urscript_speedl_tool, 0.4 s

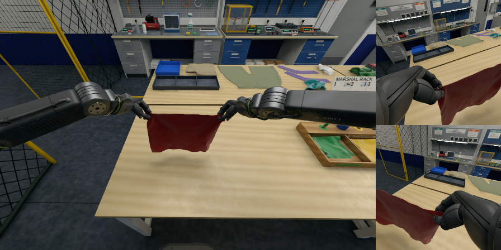R 125 363 400, -56 83 -1, -1 0 100, 0, tips 12 38 102, 17 46 105, 3 47 104, -10 42 102, -23 44 92. L -153 356 401, 50 86 -1, 0 -1 -100, 0, tips 13 -38 102, 18 -48 104, 4 -48 104, -11 -44 102, -23 -46 91. Base. Head 0 45. Camera 638, 0 71 71, 100 0 0

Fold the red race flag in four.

speedl(in_tool([-0.004, 0.142, 0.006, -0.05, -0.01, -0.05]), a=5) # right
rq_move(255) # right
set_thumb([0.000, 0.000, 0.000]) # right
set_index([0.000, 0.000, 0.000]) # right
set_middle([0.000, 0.000, 0.000]) # right
set_ring([0.000, 0.000, 0.000]) # right
set_little([0.000, 0.000, 0.000]) # right
speedl(in_tool([-0.013, -0.143, 0.022, 0.06, 0.05, 0.05]), a=5) # left
rq_move(255) # left
set_thumb([0.000, 0.000, 0.000]) # left
set_index([0.000, 0.000, 0.000]) # left
set_middle([0.000, 0.000, 0.000]) # left
set_ring([0.000, 0.000, 0.000]) # left
set_little([0.000, 0.000, 0.000]) # left
set_base([0.000, 0.000, 0.000])
set_head([0.00, 0.00])
